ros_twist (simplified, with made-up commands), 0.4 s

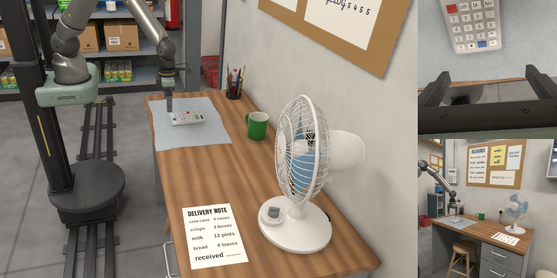R 435 -302 104, 0 0 -100, -4 -100 0, 110. Base. Camera 283 -1479 709, 23 80 -55, 97 -25 4

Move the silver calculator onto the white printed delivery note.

twist: {linear: {x: 0.145, y: 0.051, z: -0.052}, angular: {x: 0.00, y: 0.01, z: -0.02}}
gripper: {position: 0.110}
cmd_vel: {linear: {x: 0.000, y: 0.000}, angular: {z: 0.000}}
